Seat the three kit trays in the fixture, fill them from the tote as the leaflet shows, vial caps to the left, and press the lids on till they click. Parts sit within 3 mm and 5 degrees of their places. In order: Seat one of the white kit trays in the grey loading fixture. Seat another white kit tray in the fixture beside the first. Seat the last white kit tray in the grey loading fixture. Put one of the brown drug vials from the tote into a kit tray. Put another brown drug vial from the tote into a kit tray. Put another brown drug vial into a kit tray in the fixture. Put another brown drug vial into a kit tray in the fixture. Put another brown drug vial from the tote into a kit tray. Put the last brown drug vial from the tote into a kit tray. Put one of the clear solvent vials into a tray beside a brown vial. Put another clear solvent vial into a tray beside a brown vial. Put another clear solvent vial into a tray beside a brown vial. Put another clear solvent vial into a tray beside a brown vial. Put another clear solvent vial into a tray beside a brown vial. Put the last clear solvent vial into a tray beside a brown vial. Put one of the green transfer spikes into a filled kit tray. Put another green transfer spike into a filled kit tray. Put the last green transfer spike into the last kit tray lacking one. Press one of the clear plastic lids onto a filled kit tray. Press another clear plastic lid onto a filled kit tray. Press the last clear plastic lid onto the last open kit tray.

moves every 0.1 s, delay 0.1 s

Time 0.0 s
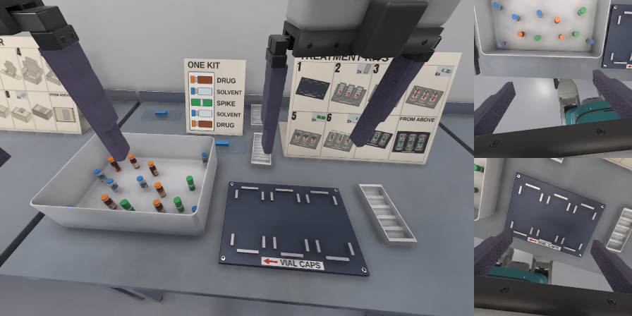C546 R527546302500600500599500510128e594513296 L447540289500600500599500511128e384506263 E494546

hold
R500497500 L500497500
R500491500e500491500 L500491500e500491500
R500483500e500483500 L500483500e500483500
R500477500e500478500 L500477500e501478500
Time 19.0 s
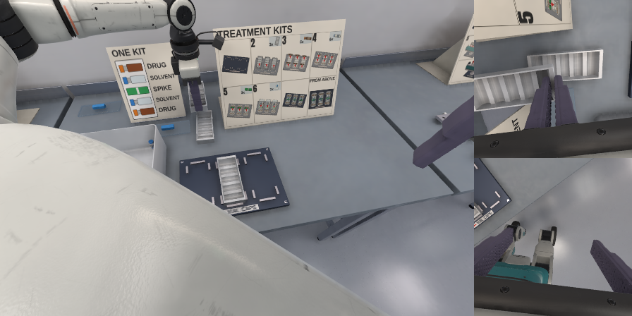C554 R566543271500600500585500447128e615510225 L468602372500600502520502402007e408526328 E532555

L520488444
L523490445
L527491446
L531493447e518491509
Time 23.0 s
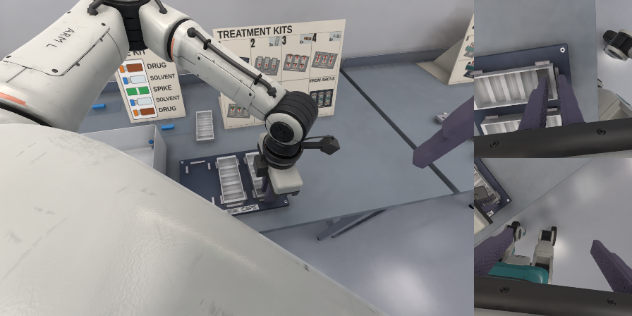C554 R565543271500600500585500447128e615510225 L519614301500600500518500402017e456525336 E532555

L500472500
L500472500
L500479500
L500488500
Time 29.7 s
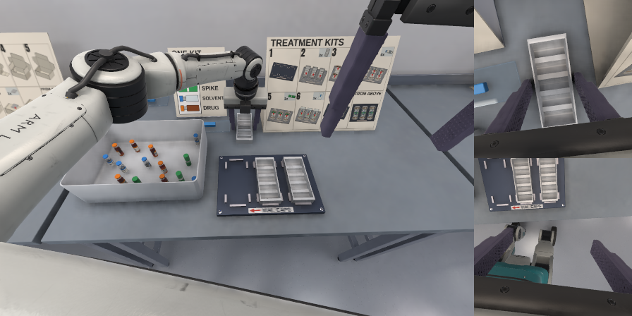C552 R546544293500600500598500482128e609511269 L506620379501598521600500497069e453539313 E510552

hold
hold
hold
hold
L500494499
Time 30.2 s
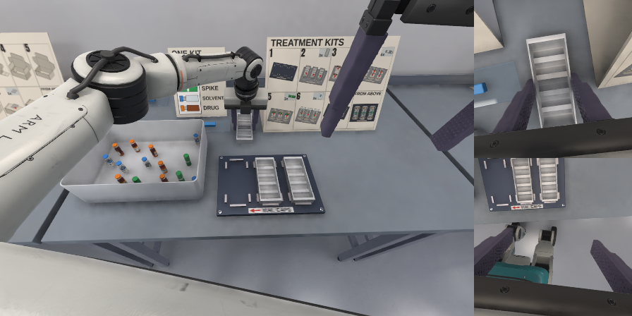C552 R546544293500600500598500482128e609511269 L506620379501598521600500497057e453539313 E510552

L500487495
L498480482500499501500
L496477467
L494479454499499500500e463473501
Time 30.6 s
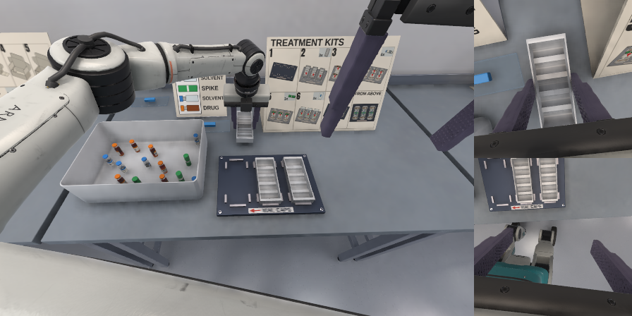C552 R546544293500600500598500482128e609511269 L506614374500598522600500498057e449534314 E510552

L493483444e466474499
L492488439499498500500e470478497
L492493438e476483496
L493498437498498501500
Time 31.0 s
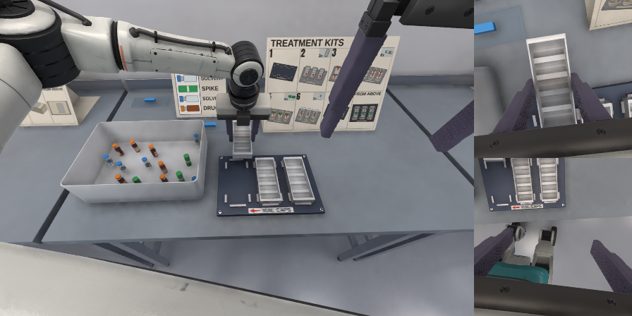C552 R546544293500600500598500482128e609511269 L503607350501597523600499500057e434524314 E510552

L493503439498498501500
L494510447
L495515457499499500500e500501500
L497517474
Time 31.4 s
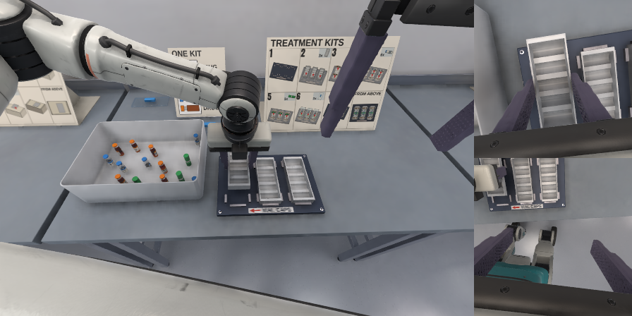C552 R546544293500600500598500482128e609511269 L500608328500598522600500502057e428521313 E510552

L499515489
L500509497
L500503499
hold
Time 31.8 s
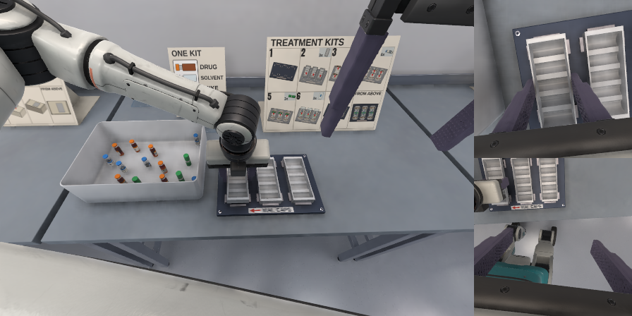C552 R546544293500600500598500482128e609511269 L499614320500598521600500503057e429522313 E510552

hold
L500502500
L500504500
L500505500
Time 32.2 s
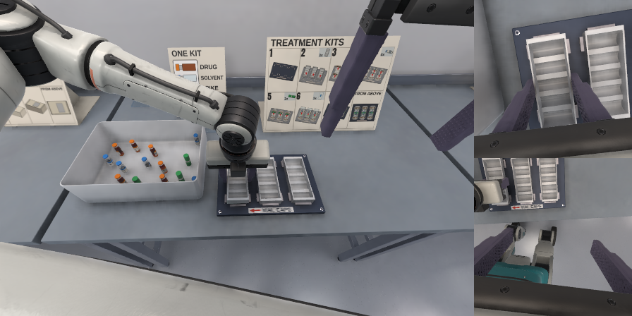C552 R546544293500600500598500482128e609511269 L499615320500598521600500502057e429523313 E510552

L500505500
L500505500
L500504500
hold
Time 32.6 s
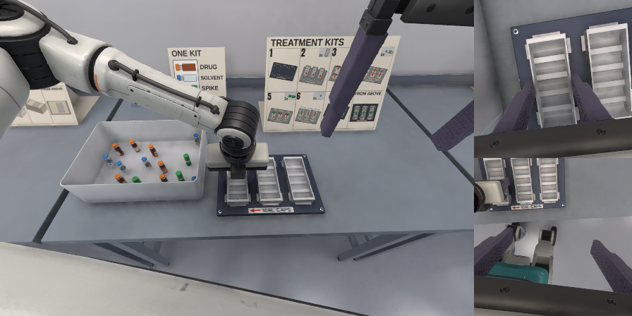C552 R546544293500600500598500482128e609511269 L499617320499598521600500502057e430524313 E510552

hold
L500500500500500500515
L500500500500500500510
hold
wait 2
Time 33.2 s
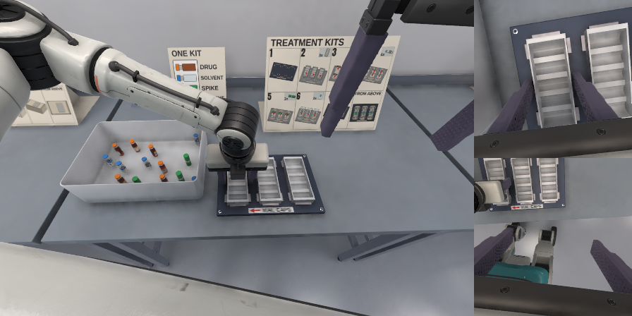C552 R546544293500600500598500482128e609511269 L499617320500598521600500502067e430524313 E510552

hold
R506500497e506495492 L500494500
R513500494e513491483 L500485500
R524500488e521490471 L499471500499501500500
R534500483e527489458 L495461501498502500460
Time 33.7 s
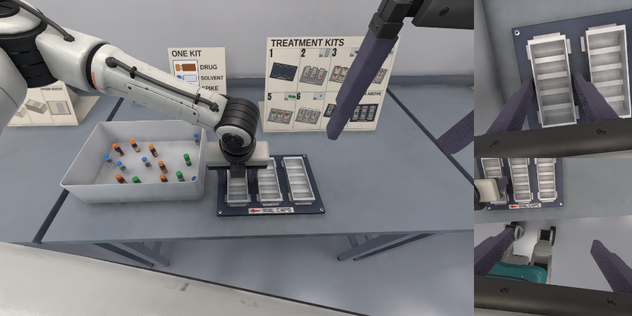C552 R549544291500600500598500482128e611509265 L499615320500598521600500502067e429523313 E510552

R542499479e530494450 L481458504492507500460
R546499477e528499447 L465460507485513501460
R546500477e524504447 L452470510480517503462
R546500477e520512453 L446482511477519505500
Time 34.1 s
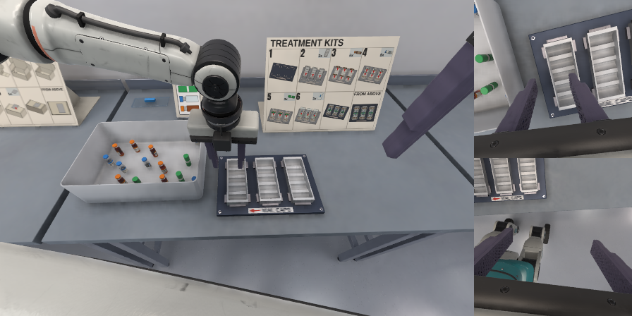C552 R563544284500600501598501482128e624507244 L493599322501599513600500494052e416516309 E510552

R544500478e515514459 L443492511475521507500
R539500481e510509461 L442499511476521508500
R528500487e504501469 L442508511477521510500
R517499492e501498480 L443515511479520512500
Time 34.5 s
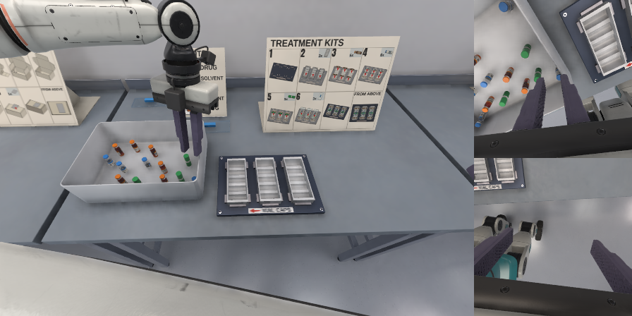C552 R583544274499600501598501482128e631512224 L470592326493598479594500465025e408519307 E510552

R508499497e500498492 L452523510483517512500e521511510
L463527507487514510500e521510509
L478524504493509507500
L490518502498504504500
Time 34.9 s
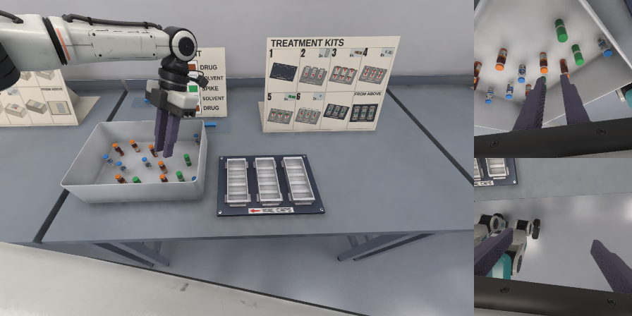C552 R589544271500600500598500482128e631512219 L446600331468584456580498440025e415525310 E510552

L497509501
hold
hold
hold
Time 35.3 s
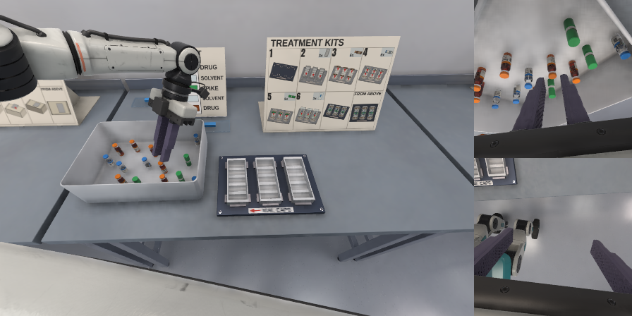C552 R589544271500600500598500482128e631511219 L444605331464582455578500437025e417527311 E510552

L499506500
L499511500
L499518500
L500521501
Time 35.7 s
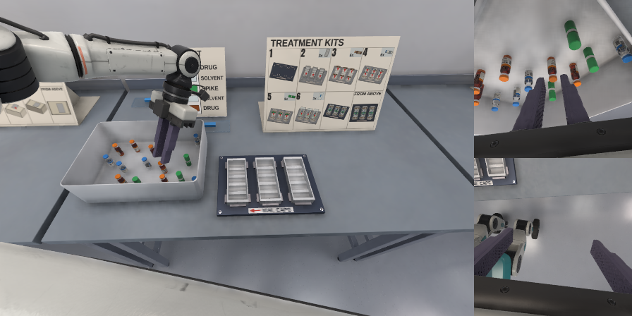C552 R589544271500600500598500482128e631511219 L444607331464582456578500437025e417528311 E510552

L500519501
L500513500500500500484
L500507499
L501502500
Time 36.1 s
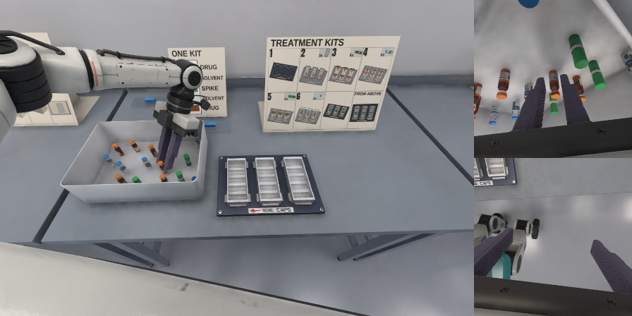C552 R589544271500600500598500482128e631511219 L444615332464582455578500437025e418533312 E510552

hold
hold
hold
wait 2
L500493500
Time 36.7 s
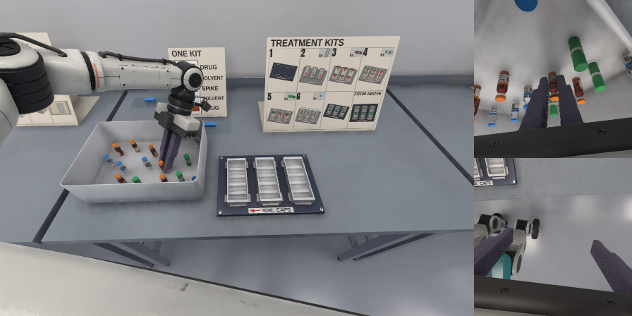C552 R589544271500600500598500482128e631511219 L444616332464582455578500437015e419533312 E510552

L501485500
R500500499 L505472500502501499500e495480497
L510461500504502497500
L522455500507505493500
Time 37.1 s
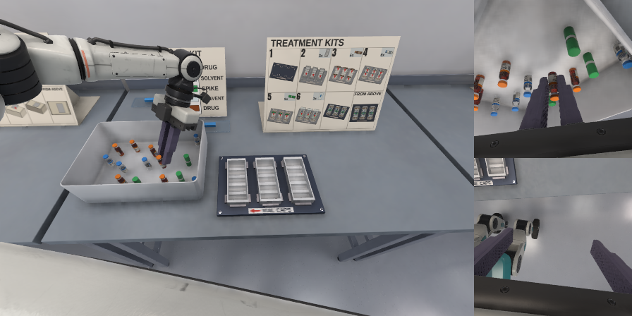C552 R589544271500600500598500482128e631512219 L445607332464584458577501436015e417529311 E510552

L535456501510509489500
L547463501514512486500
L555473501516513482500e495479493
L559484502517514479500e494486494
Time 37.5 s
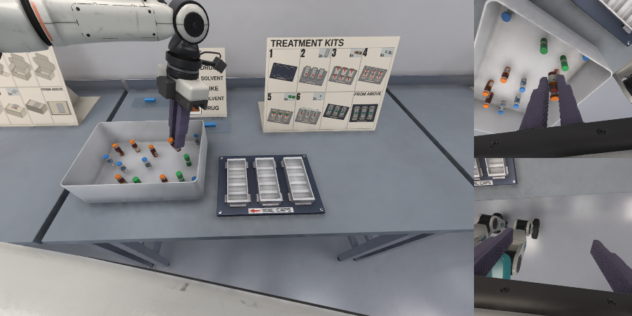C552 R589544271500600500598500482128e631512219 L462589332476595479566501425015e414518309 E510552

L561492503516515477500e494497497
L562500503515515475492e492507499
L563505503514515474500e492512500
L563508503512516474500e493519502
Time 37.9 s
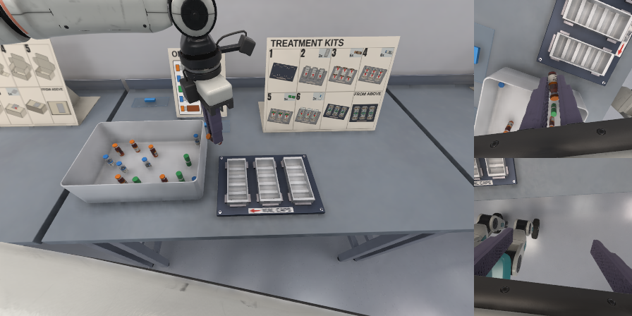C552 R589544271500600500598500482128e631511219 L489586333508600505548500412015e412515307 E510552

L563511503511516473500e493526503
L562515503509515472500e496533504
L560518502507515472500e498540504
Re500500500 L559522502506515473500e504545504
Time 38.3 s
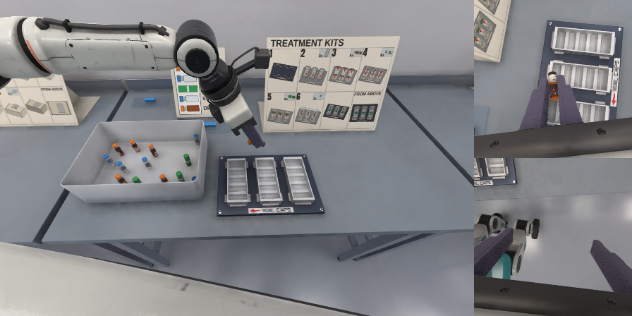C552 R589544271500600500598500482128e631511219 L513590334543589513529500404014e411525309 E510552

L557526503505514474500e510549503
L549528503504511477500
L537528503502509481500
L522524502501505488500
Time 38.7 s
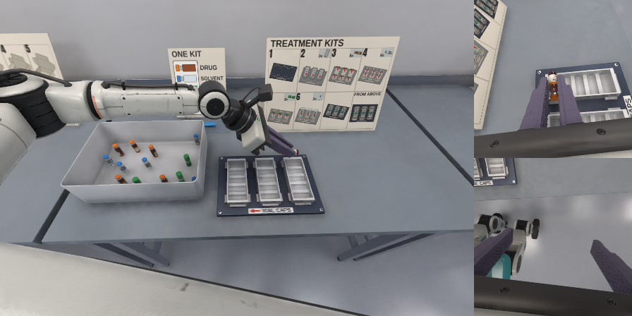C552 R589544271500600500598500482128e631512219 L539602334577564504506500400014e415545310 E510552

L509519502501501495500
L502511501
L500505500500500500500
hold
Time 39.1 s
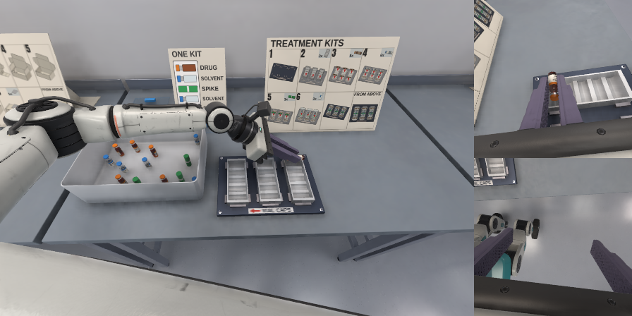C552 R589544271500600500598500482128e631512219 L544608335582557503503500400014e418556309 E510552

hold
L500495501
L500491500
L500498500
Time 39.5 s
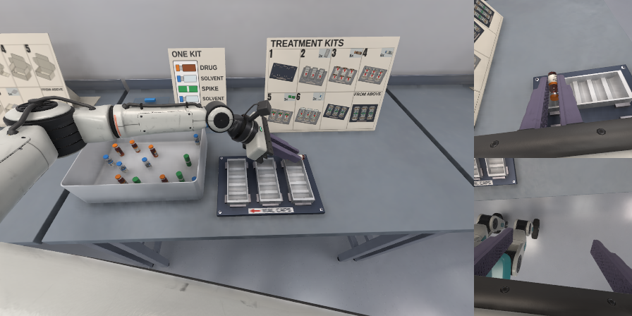C552 R589544271500600500598500482128e631512219 L544607335582557502503500400014e418556309 E510552

L500507500
L500507500
hold
hold
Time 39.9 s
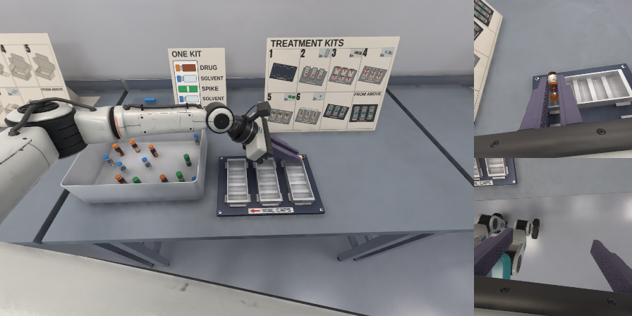C552 R589544271500600500598500482128e631512219 L544608335582557502503500400014e418556309 E510552

L500505500
L500508500
L500508500
L500505500500500500515
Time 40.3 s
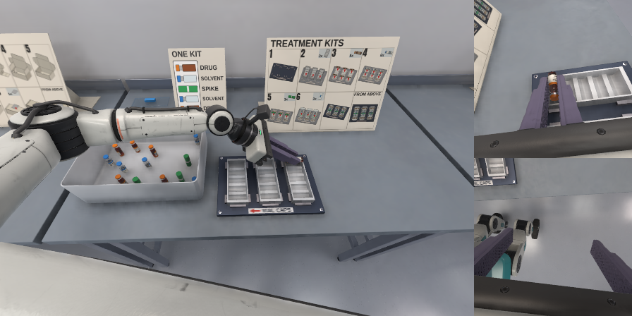C552 R589544271500600500598500482128e631512219 L544610335582558502503500400014e419557308 E510552

L500502500500500500507
hold
L500500500
hold
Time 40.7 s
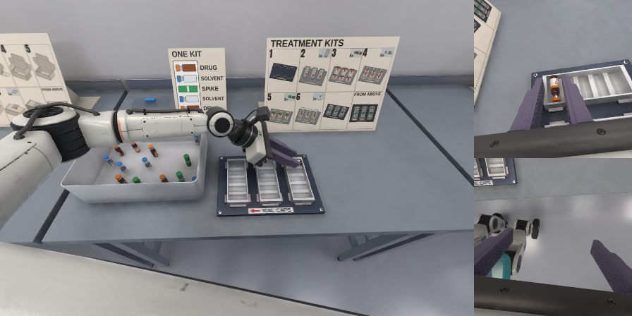C552 R589544271500600500598500482128e631512219 L544611335582558502503500400029e419558308 E510552

hold
hold
hold
hold
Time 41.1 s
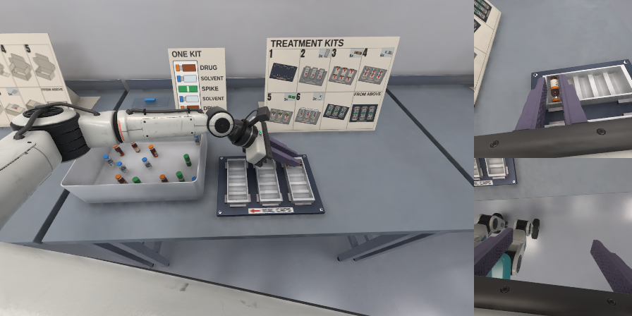C552 R589544271500600500598500482128e631512219 L544611335582558502503500400021e419558308 E510552

L500499500
L500494500
L497486500500501501500e498486504
L485478501500502507500e493475505
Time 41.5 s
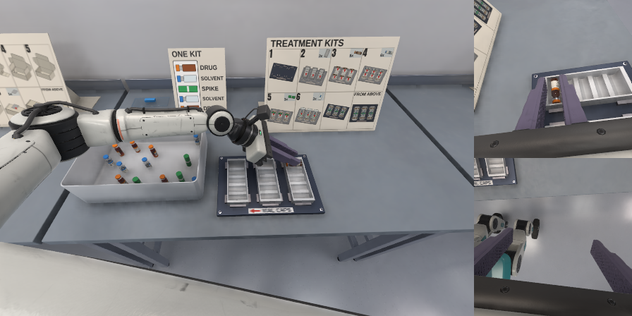C552 R589544271500600500598500482128e631512219 L544610335582558502503500400021e419558308 E510552

L471473503500504513500e491468505
L457475504500506520500e490460504
L445479505501508525504e491458502
L440483506501509527500e495461501
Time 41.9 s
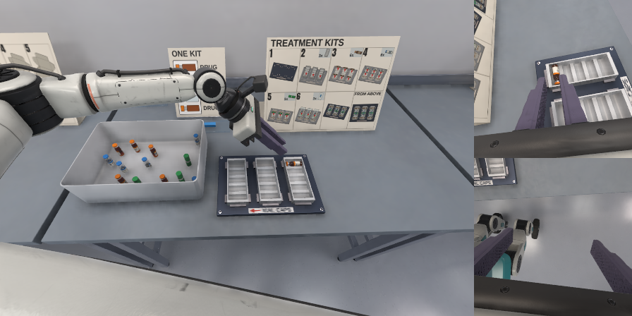C552 R589544271500600500598500482128e631511219 L529598336566575498496501400021e415544310 E510552

L438486506502509528500e500464500
L437490506503509529500e502467499
L437492506504509529500e503470498
L437494506505509529500e505473498
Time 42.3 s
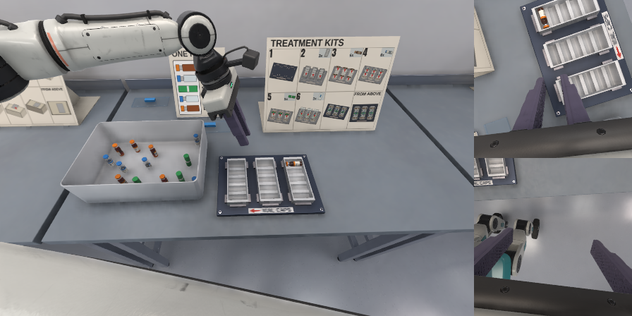C552 R589544271500600500598500482128e631511219 L502593339531595495483501402025e413528310 E510552

L436496506506508529500
L436498506507508529500
L436500506508509529500
L436503507509509529500e498487496
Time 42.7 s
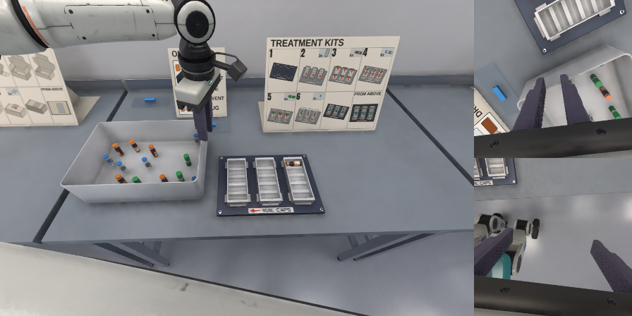C552 R589544271500600500598500482128e631511219 L474591342489599504470501405025e413519309 E510552

L436506507510509528500e497489496
L437510506511508527500e495496497
L439514506511508526500e494502498
L449520505509507522500e497508501
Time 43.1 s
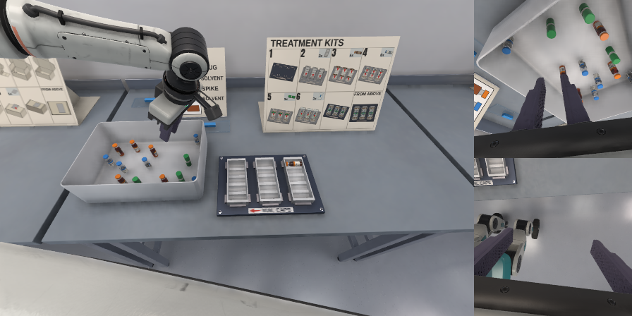C552 R589544271500600500598500482128e631511219 L447595345453585523458501409025e411515307 E510552

L462524504508505516500e499512503
L477523502505503510500e502512504
L490517500
L498509500500501501500
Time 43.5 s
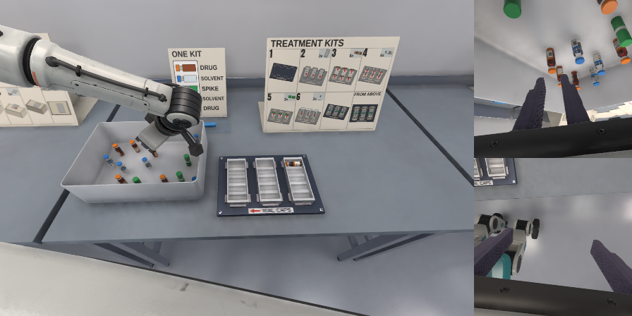C552 R589544271500600500598500482128e631512219 L432604346439571534452500412025e410519307 E510552

hold
L500500499500500500500
L500500499
L500501500
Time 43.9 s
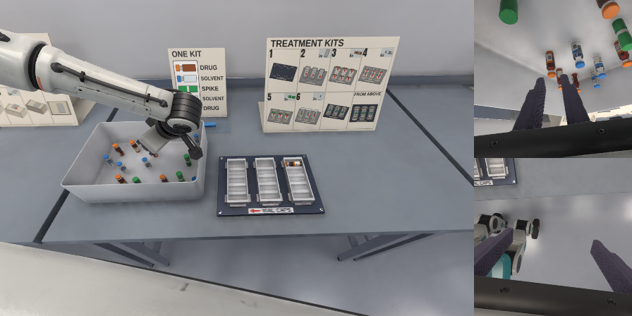C552 R589544271500600500598500482128e631512219 L432605346438571535451500413025e410520308 E510552

L500505500
L501510500
L501517501
L500521501
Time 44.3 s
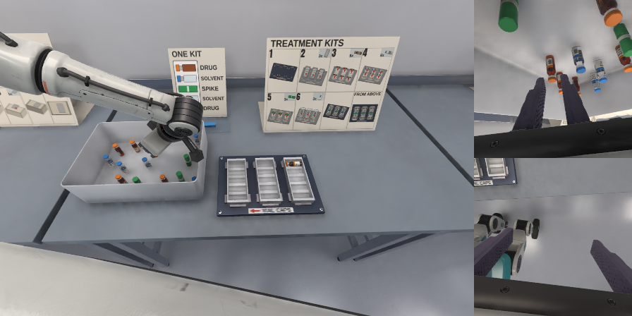C552 R589544271500600500598500482128e631512219 L432608346438571534452500413025e411522308 E510552

L500519500
L501513500500500500484
L500506500
hold
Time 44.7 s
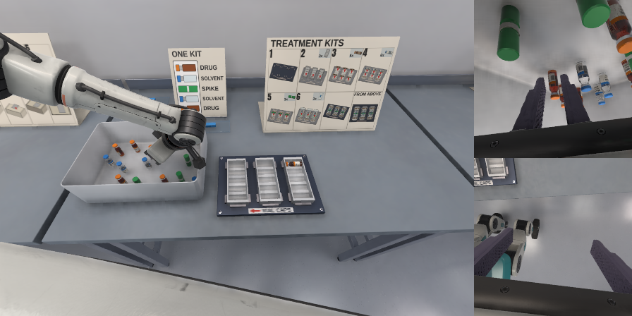C552 R589544271500600500598500482128e631512219 L432616346438571534452500412024e413526310 E510552

hold
hold
L500500499500500500494
hold
L500500500
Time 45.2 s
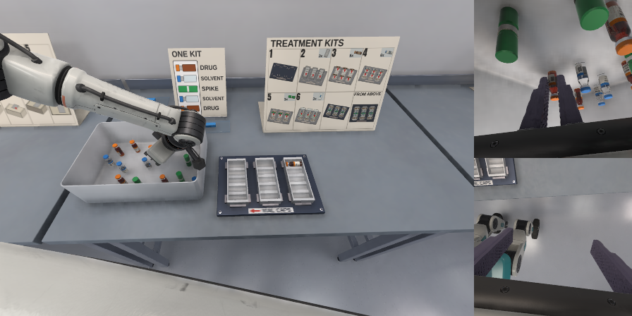C552 R589544271500600500598500482128e631512219 L432616346438571534452500413014e412527310 E510552

hold
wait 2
L500494500
L501486500
L503475500499499499500
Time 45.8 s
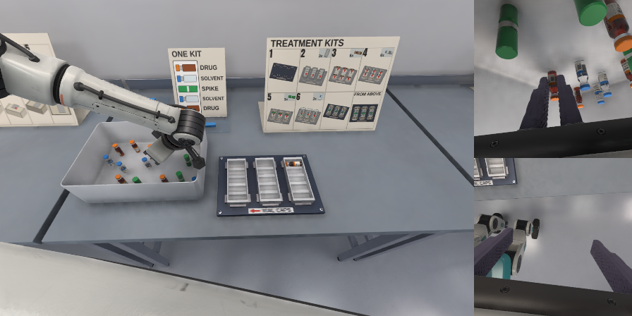C552 R589544271500600500598500482128e631512219 L432614346438571534451500413014e412526310 E510552

L507464499498498497500e494478494
L517457497496497493500e493474492
L528455496494495488500e498476493
L539462495492493483500
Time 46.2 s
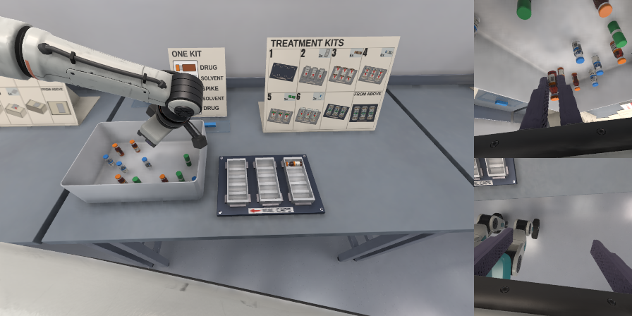C552 R589544271500600500598500482128e631511219 L438598345444577529454500411014e410517307 E510552

L548472494490492479500
L554483493490491476500
L557491493491490474500e503503502
L558498493492490473500e502507503
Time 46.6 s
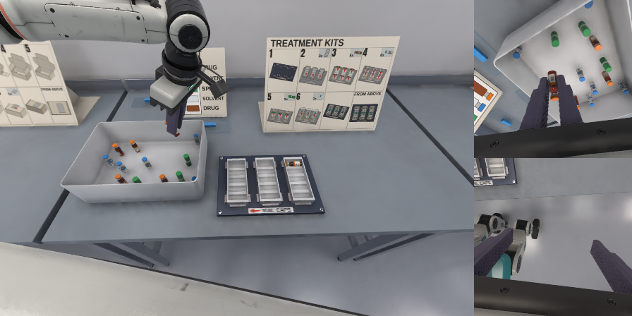C552 R589544271500600500598500482128e631511219 L460586342469595511466500406014e411513306 E510552

L558503493492490472500e498513503
L558509493493490472500e495519503
L557513493495490472500e492523502
L556517493496490472500e490528501
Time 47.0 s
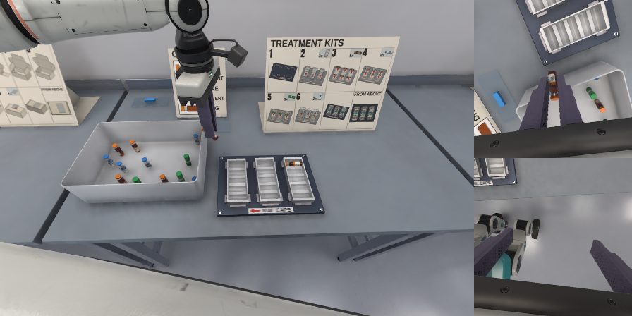C552 R589544271500600500598500482128e631512219 L485588339509600498481500402014e411518308 E510552

L556520493497491472500e490529500
L554524493498491473500
L551526493499491474500
L542528494500492478500
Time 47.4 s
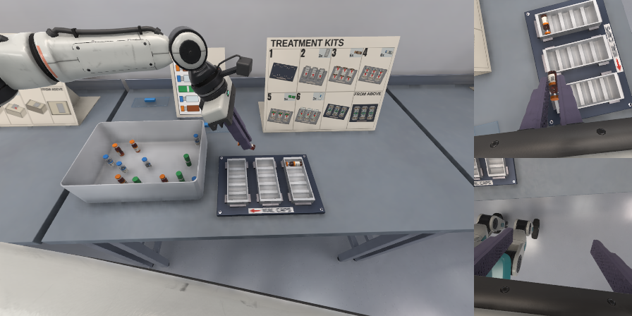C552 R589544271500600500598500482128e631512219 L510597336548588497495500400014e408530308 E510552

L532527495500494483500
L519523496500497490500
L508517498501499496500
L501510499
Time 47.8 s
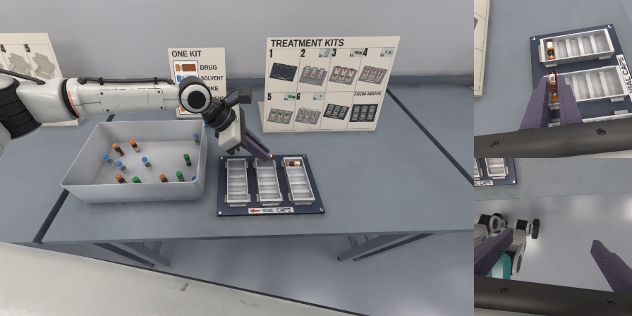C552 R589544271500600500598500482128e631512219 L521607334565576501502500400014e408543308 E510552

hold
hold
hold
L500505500
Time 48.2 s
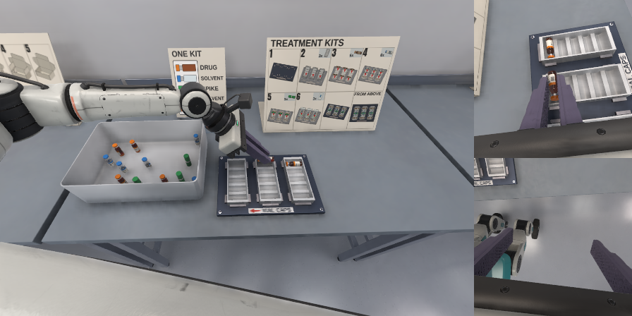C552 R589544271500600500598500482128e631512219 L521608334566575502502500400014e407545308 E510552

L501509500500499499500
L501508500
L499505500500500500515
L499503500500500500507
